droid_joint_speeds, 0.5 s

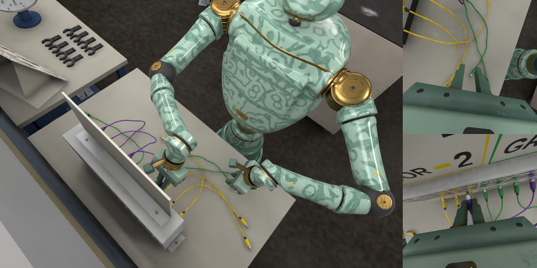R joints 72 7 -72 76 77 -106 95, 573 -8 175, 41 0 -91, 1 -100 1, 12. L joints 63 55 -79 122 97 -75 3, 370 141 132, 5 -42 -91, -99 -12 0, 24. Torso joints 424. Base. Camera 715 209 982, -41 -28 -87, -69 72 9

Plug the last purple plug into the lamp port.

[0.03, -0.08, 0.03, -0.26, -0.07, 0.14, -0.21, 1.00, 0.00, -0.01, 0.00, -0.02, 0.01, 0.00, -0.02, 0.78, 0.000, -0.001, 0.000, -0.001]
